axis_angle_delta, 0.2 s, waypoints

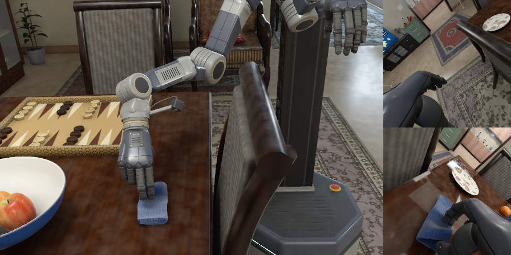R 595 -502 772, 8 1 -100, 99 13 8, 38, tips 15 21 124, 24 73 125, 6 75 125, -10 41 62, -21 39 56. L 424 -61 1057, 0 0 -100, -100 0 0, 96, tips 15 12 123, 21 -106 124, 4 -106 125, -13 -107 122, -28 -104 102. Camera 1323 -343 1316, -88 -6 -47, -4 100 -5

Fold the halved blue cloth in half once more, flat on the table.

right position: 0.2 0.1 1.2; rotation: -0.27 0.79 0.55 0.1; gripper: 3.4; thumb: 0.0 0.3 0.0; index: 0.0 -0.3 0.0; middle: 0.0 -0.2 0.0; ring: 0.0 0.1 -0.1; little: 0.0 0.1 -0.1
left position: 0.0 0.0 0.0; rotation: -0.73 -0.68 -0.03 0.1
